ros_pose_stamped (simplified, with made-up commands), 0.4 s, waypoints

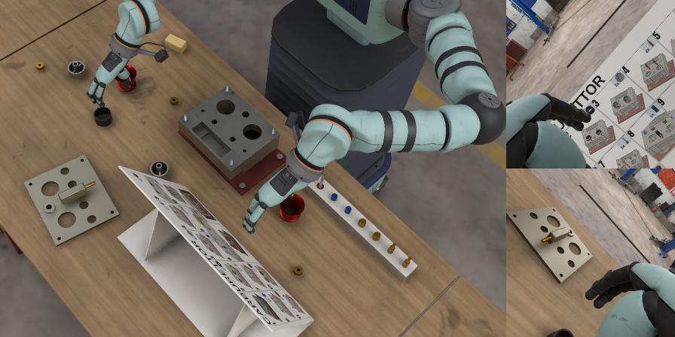R 611 -188 926, -1 0 -100, 100 -6 -1, 58, tips 12 4 104, 18 74 105, 3 75 105. L 616 305 1091, 0 0 -100, -100 4 0, 81, tips 13 10 103, 18 -89 104, 3 -90 105. Base. Camera 1048 630 2143, -38 -33 -86, -73 68 6
right_pose: {position: {x: 0.6111, y: -0.1883, z: 0.9258}, orientation: {x: -0.728, y: -0.686, z: 0.003, w: 0.002}}
right_gripper: {position: 0.0581}
right_thumb: {thumb_x: 0.0124, thumb_y: 0.0037, thumb_z: 0.1045}
right_index: {index_x: 0.0178, index_y: 0.0740, index_z: 0.1049}
right_middle: {middle_x: 0.0034, middle_y: 0.0747, middle_z: 0.1052}
left_pose: {position: {x: 0.6159, y: 0.3050, z: 1.0908}, orientation: {x: 0.692, y: -0.722, z: 0.001, w: 0.003}}
left_gripper: {position: 0.0806}
left_thumb: {thumb_x: 0.0127, thumb_y: 0.0103, thumb_z: 0.1033}
left_index: {index_x: 0.0178, index_y: -0.0890, index_z: 0.1043}
left_middle: {middle_x: 0.0034, middle_y: -0.0895, middle_z: 0.1052}
base: {forward: 0.0000, left: 0.0000, turn_left: 0.000}

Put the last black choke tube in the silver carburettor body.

right_pose: {position: {x: 0.6326, y: -0.2264, z: 0.8657}, orientation: {x: -0.728, y: -0.686, z: 0.001, w: -0.001}}
right_gripper: {position: 0.0579}
right_thumb: {thumb_x: 0.0125, thumb_y: 0.0033, thumb_z: 0.1044}
right_index: {index_x: 0.0177, index_y: 0.0737, index_z: 0.1048}
right_middle: {middle_x: 0.0035, middle_y: 0.0742, middle_z: 0.1051}
left_pose: {position: {x: 0.6160, y: 0.3049, z: 1.0907}, orientation: {x: 0.692, y: -0.722, z: 0.000, w: 0.003}}
base: {forward: 0.0002, left: -0.0002, turn_left: 0.000}
